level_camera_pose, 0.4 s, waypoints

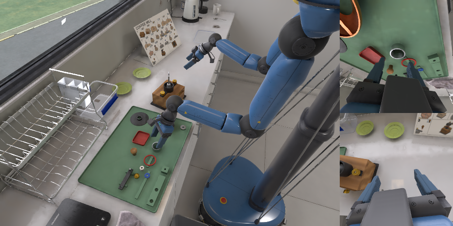R 120 735 1171, -64 75 13, 20 0 98, 94. L -56 815 614, -37 92 -16, 40 -1 -92, 62. Base. Camera 1737, 1 71 70, 100 -1 0
R530684543436575513520500598094 L486704404463592484540499408062 B500500500

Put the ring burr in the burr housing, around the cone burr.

L486705403463591484540499408062
